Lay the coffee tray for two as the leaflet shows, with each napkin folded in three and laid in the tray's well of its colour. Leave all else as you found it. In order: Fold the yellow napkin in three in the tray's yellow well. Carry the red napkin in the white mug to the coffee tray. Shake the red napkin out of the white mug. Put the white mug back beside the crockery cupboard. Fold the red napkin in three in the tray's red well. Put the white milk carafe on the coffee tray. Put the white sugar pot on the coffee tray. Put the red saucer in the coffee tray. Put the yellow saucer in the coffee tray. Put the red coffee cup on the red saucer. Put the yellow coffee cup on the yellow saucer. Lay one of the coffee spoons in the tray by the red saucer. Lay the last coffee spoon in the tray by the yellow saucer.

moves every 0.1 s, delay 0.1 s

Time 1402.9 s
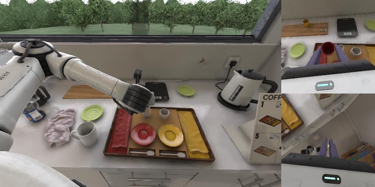C539 R597597256510599512573501432010e629545186 L493595348492570571599500511056e431531327 E526539

L516509466499507500500e527491502
L514511472499506500500e527491501
L512515478499505500500e526492500
L509520484500504500500e522500500
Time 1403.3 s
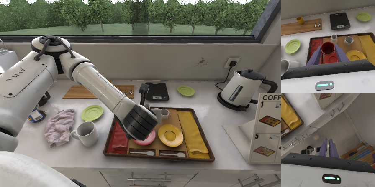C539 R597598256510599512573501432010e629545186 L500600336499570571600500501056e442527328 E526539

L507522488500503500500
L506523491499502500500
L505521492499502500500
L503516494500502500500
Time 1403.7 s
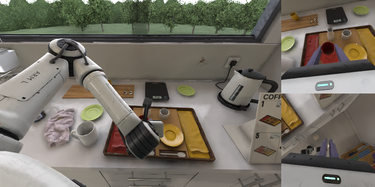C539 R595596255511599512572501431010e627544185 L502608332503570571600500496056e449531329 E526539

L502509496
L501504498
hold
hold
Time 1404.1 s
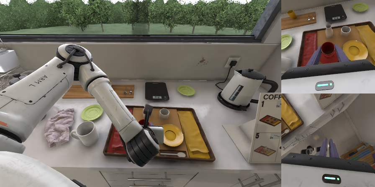C539 R597597256510599512573501432010e629545186 L503612330503570571600500497056e451534328 E526539

L500500500
L500502500
L500504500
L500505499
L499506499
L499506499
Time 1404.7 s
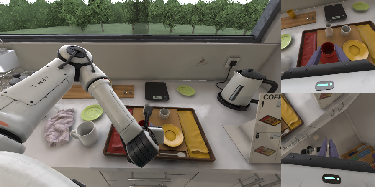C539 R597597256510599512573501432010e629545186 L503614330503570571600500497056e452535328 E526539

L500505499
L500505500
L500506500
L500506499
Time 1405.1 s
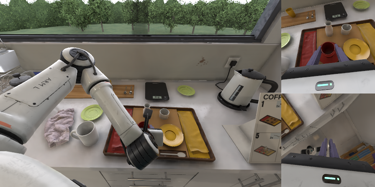C539 R597597256510599512573501432010e629545186 L503616330502570571600500497056e452537328 E526539

L500505498
L500503499
L500502500
L500502500
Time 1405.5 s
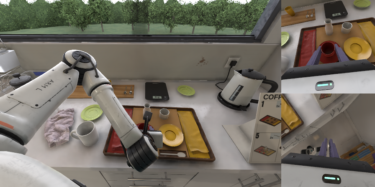C539 R597597256510599512573501432010e629545186 L503618329503570571600500497056e453538328 E526539

L500502500
L500502500
L500502500
L500502500
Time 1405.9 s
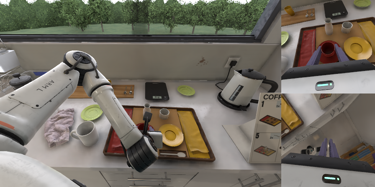C539 R597597256510599512573501432010e629545186 L503619330503570571600500497056e453539328 E526539

L500502500
L500502500
L500502500
L500502500
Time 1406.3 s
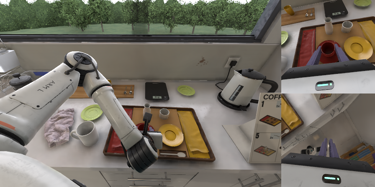C539 R597597256510599512573501432010e629545186 L503620330503570571600500497056e453539328 E526539

L500502499
L500502499
L500500500
hold
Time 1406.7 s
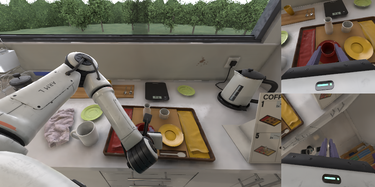C539 R597597256510599512573501432010e629545186 L503620330503570572600500497056e453539328 E526539

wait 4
L500500500500500500520
hold
hold
hold
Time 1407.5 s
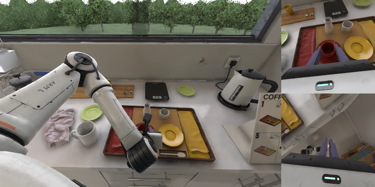C539 R597597256510599512573501432010e629545186 L503620330503570571600500497071e453539328 E526539

hold
hold
L500497498
L500493497
L500486496
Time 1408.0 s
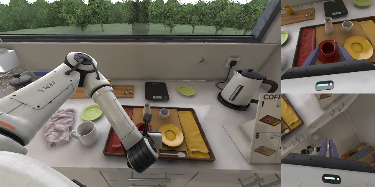C539 R597597256510599512573501432010e629545186 L503619329503570571600500497076e453539328 E526539

L499481495
L498477496
L495475499e494476499
L492472504e490466497
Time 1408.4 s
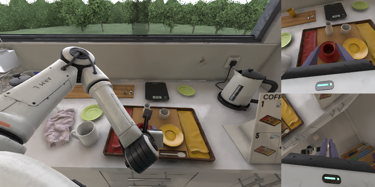C539 R597597256510599512573501432010e629545186 L502611327503570571600500496076e452531328 E526539

L489470508e479468497
L486472514
L482477521500499500500
L478485529500498500500
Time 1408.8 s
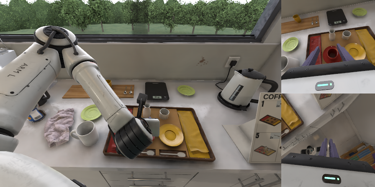C539 R595595255510599512572501431010e627544185 L497597333504570571600499495076e438519327 E526539

L476492535500496500500e453501494
L474497539501495500500e455507492
L472500541501495501500e457506490
L471500541500496501500e461505488
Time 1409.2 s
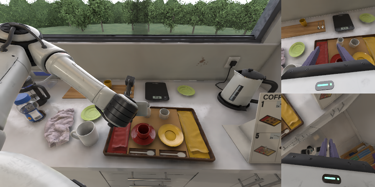C539 R597597256510599512573501432010e629546186 L486596348499570571600500502076e418522322 E526539

L472499541500496500500
L472500541501495500500
L472500541501495500500
L472500540501496500500
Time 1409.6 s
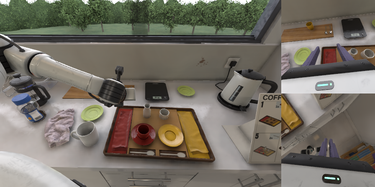C539 R597598256510599512573501432010e629545186 L473596366493570571600500509076e405525316 E526539

L472501540500496500500
L473503540500495500500
L475506539501495500500
L476507538501495500500
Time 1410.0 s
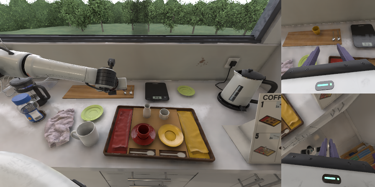C539 R597597256510599512573501432010e629545186 L461597383489570570599500516076e400528314 E526539

L475507538500495500500
L475508538500495500500
L476508538501495500500
L477507537501496500500
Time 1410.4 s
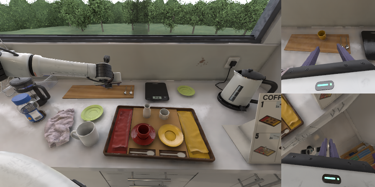C539 R597597256510599512573501432010e629545186 L449600400483570569597500524076e401530315 E526539

L478507536500496500500
L481510533500496500500
L485513530
L489515525501498500500
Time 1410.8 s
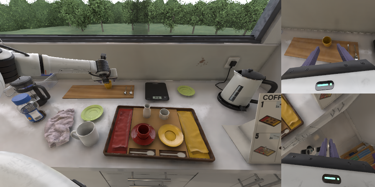C539 R597597256510599512573501432010e629545186 L439604416479570568596501529076e406532318 E526539

L492515520
L496512514
L498507509500500499500
L499503505
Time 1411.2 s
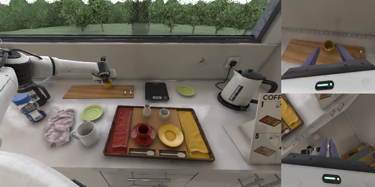C539 R597597256510599512573501432010e629545186 L436610424478570568595500531076e410535320 E526539

L500500501500500500500
L501500500
hold
hold
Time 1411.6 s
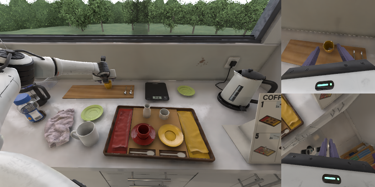C539 R597598256510599512573501432010e629545186 L436610424478570568595500531076e410535321 E526539

hold
L500502500
L500504502
L500505503
L499504503
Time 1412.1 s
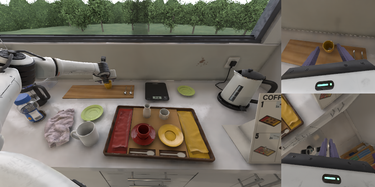C539 R597598256510599512573501432010e629545186 L436612425478570568595500531076e411536321 E526539

L499504503
L499505503
L499505503
L500505503
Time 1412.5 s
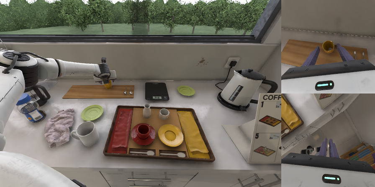C539 R597598256510599512573501432010e629545186 L435614426478570568595500531076e412537322 E526539

L500504503
L499504503
L499504503
L499505503
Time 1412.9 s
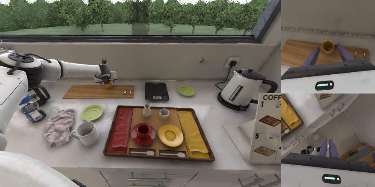C539 R597598256510599512573501432010e629545186 L435616428478570568595500531076e414538322 E526539

L499505503
L500505503
L500504503
L500504503
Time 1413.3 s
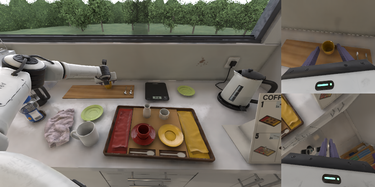C539 R597597256510599512573501432010e629545186 L435618429478570568595500531076e415540323 E526539

L499504503
L499505503
L499505503
L499504503
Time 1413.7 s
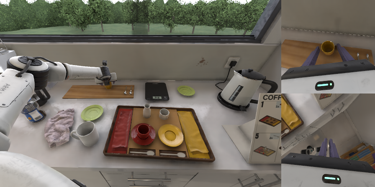C539 R597597256510599512573501432010e629545186 L434620430478570568595500531076e417541324 E526539

L500504503
L500504503
L499504503
L499504502
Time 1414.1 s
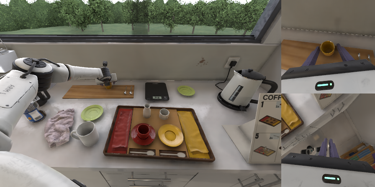C539 R597598256510599512573501432010e629545186 L434622432478570568595500531076e419543324 E526539

L500502501
hold
hold
hold
L500500500500499500495
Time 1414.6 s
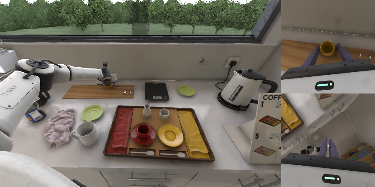C539 R597598256510599512573501432010e629545186 L434622432478570568595500531076e419543324 E526539

hold
L500500500500500500500
hold
L500500500500500500495
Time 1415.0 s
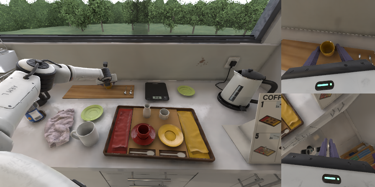C539 R597597256510599512573501432010e629545186 L434622432477570568595500532071e419543324 E526539

hold
L500500500500500500495
hold
L500501500500500500495
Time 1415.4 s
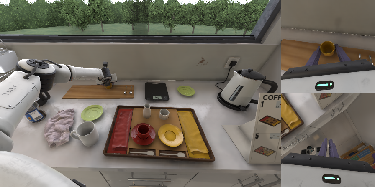C539 R597598256510599512573501432010e629545186 L434622432477570568595500532061e419543324 E526539

hold
L500501500500500500495
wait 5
L500498500
L501493499
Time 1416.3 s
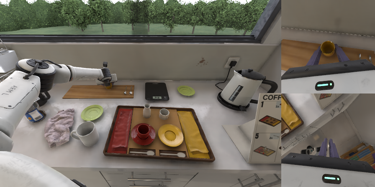C539 R597598256510599512573501432010e629545186 L434622432477570568595500532057e419543324 E526539

L501486498
Re500500501 L502480496e494486498
L503478494
L505477492
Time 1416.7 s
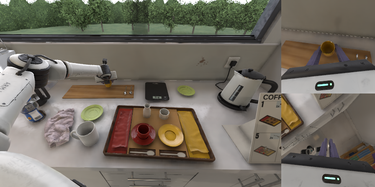C539 R597597256510599512573501432010e629545186 L435614430477570568595500532057e416538323 E526539

L508476488500501500500
L510476485500502500500
L513475482500502500500
L516476480499502500500
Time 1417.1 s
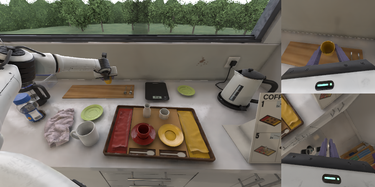C539 R597597256510599512573501432010e629545186 L439603424479569569596500529057e410532320 E526539

L518478478499502500500
L520482477500502500500
L523487474500503500500
L527491471500504500500
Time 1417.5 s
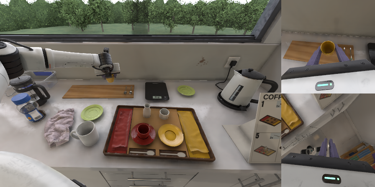C539 R597597256510599512573501432010e629545186 L449595413482570569597500526057e407528318 E526539

L529494468500504500500e500492499
L530497467500504500500
L531498467499504500500
L531498467499504500500
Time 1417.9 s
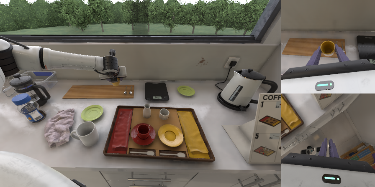C539 R597598256510599512573501432010e629545186 L462594399486570570598500520057e407526318 E526539

L531497466500504500500
L531497466500504500500
L531497466499504500500e516492505
L531497466499504500500
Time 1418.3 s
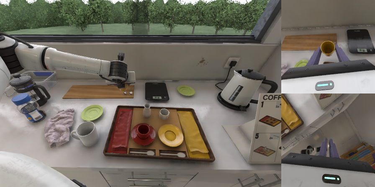C539 R597598256510599512573501432010e629545186 L476593384490570571599500514057e412523320 E526539

L531496467500504500500
L531497467500504500500
L531499468500504500500
L532500469499504500500
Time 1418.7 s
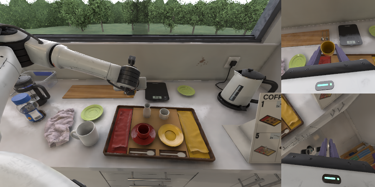C539 R597597256510599512573501432010e629545186 L489591370494569572600500508057e422521323 E526539

L533502471499504500500
L533503472500504500500e534495505
L533502472500504500500
L533501472500505500500
